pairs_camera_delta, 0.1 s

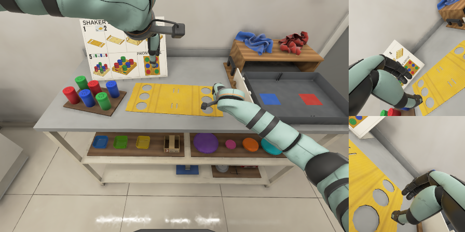R 176 -81 697, 3 32 95, 8 -94 32, 34, tips 13 16 105, 18 62 106, 3 62 105. L -53 -157 425, 1 55 84, -3 84 -55, 34, tips 13 -15 105, 18 -62 106, 3 -62 105. Base. Head 0 42. Camera 1368, 0 -65 -76

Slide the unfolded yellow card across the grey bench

R: position x=-2 y=+4 z=+6 grip=-9 thumb thumb_x=+0 thumb_y=+3 thumb_z=+0 index index_x=+0 index_y=-6 index_z=+0 middle middle_x=+0 middle_y=-5 middle_z=+0 | L: position x=-15 y=+15 z=+60 rotation rx=+2.9 ry=+0.3 rz=+0.4 grip=-10 thumb thumb_x=+0 thumb_y=-5 thumb_z=+0 index index_x=+0 index_y=+6 index_z=+0 middle middle_x=+0 middle_y=+5 middle_z=+0
